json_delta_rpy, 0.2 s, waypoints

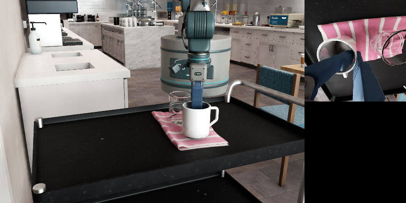R 593 184 923, -1 -1 -100, -96 -28 1, 4. Camera 1415 414 1215, -87 -40 -30, -42 91 -1

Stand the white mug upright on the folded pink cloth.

{"arm": {"position": {"x": 0.3, "y": -0.4, "z": -3.3}, "rotation": {"roll": 0.2, "pitch": -0.3, "yaw": 0.0}, "grip": 0.00}}
